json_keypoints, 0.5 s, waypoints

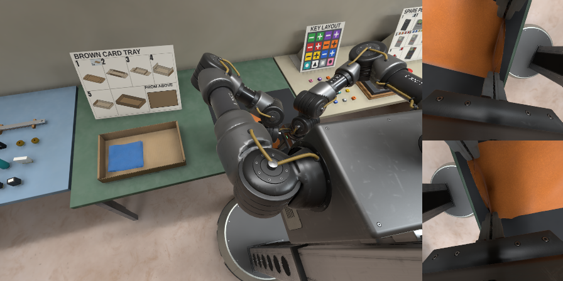R 328 -36 806, 3 8 -100, 100 7 3, 2. L 314 83 808, 4 -11 -99, -100 -7 -3, 1. Base. Camera -16 389 1606, 47 -12 -88, -18 -98 4
{"right": {"points": [324.7, -45.2, 925.4, 316.8, -36.5, 805.5, 339.0, -35.0, 806.2]}, "left": {"points": [308.5, 95.4, 926.8, 302.9, 81.8, 807.3, 324.3, 83.3, 808.0]}, "base": [0.0, 0.0, 0.000]}

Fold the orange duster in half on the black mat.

{"right": {"points": [322.2, -45.2, 935.7, 314.2, -37.6, 815.6, 337.6, -36.1, 816.5]}, "left": {"points": [299.6, 94.9, 929.4, 278.5, 80.6, 809.3, 329.9, 84.2, 810.9]}, "base": [0.1, 0.0, 0.000]}
